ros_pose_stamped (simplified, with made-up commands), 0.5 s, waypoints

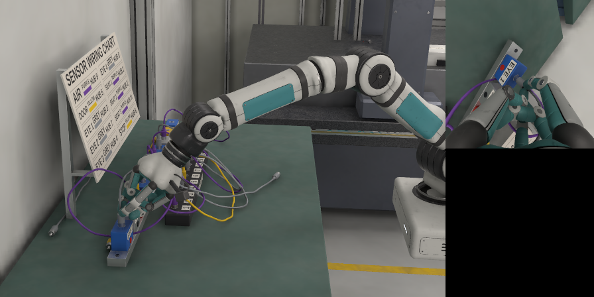R 797 362 96, 61 22 -76, 78 -31 54, 25, tips 0 23 110, 14 4 145, -16 -18 81, 0 14 145, -24 -7 147. Base. Camera 475 1664 738, 9 -93 -35, -100 -10 2
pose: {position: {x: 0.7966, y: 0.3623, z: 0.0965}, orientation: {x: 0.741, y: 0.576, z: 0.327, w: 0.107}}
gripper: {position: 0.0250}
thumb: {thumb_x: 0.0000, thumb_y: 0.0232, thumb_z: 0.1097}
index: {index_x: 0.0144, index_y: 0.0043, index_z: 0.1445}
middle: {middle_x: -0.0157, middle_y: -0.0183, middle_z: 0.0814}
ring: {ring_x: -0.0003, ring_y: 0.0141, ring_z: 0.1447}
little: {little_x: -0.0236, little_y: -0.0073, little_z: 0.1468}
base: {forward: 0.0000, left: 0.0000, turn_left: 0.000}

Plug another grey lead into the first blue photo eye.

pose: {position: {x: 0.8037, y: 0.3645, z: 0.1003}, orientation: {x: 0.745, y: 0.579, z: 0.315, w: 0.103}}
gripper: {position: 0.0201}
thumb: {thumb_x: 0.0000, thumb_y: 0.0278, thumb_z: 0.1002}
index: {index_x: 0.0041, index_y: 0.0029, index_z: 0.1401}
middle: {middle_x: -0.0126, middle_y: -0.0167, middle_z: 0.0932}
ring: {ring_x: 0.0028, ring_y: 0.0044, ring_z: 0.1401}
little: {little_x: -0.0237, little_y: -0.0074, little_z: 0.1468}
